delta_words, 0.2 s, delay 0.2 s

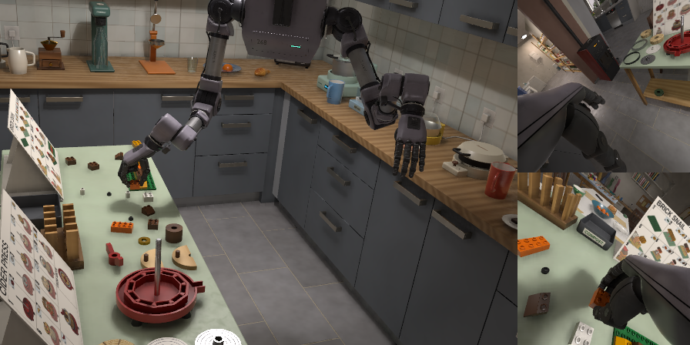R -336 818 1684, 0 100 0, -97 0 -26, 25, tips 14 26 124, 22 66 125, 5 66 125, -11 40 62, -27 37 56. L 445 551 1406, 0 100 0, 17 0 99, 96, tips 15 12 123, 26 -105 124, 5 -106 125, -16 -106 122, -40 -102 103. Base. Camera 1730, 4 40 92, 99 -10 0

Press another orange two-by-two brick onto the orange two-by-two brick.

R left 11 up 16 away 93 ccw 1 close 15t505538483i498480492m500480491r500500496l500500497 L right 0 B500500500
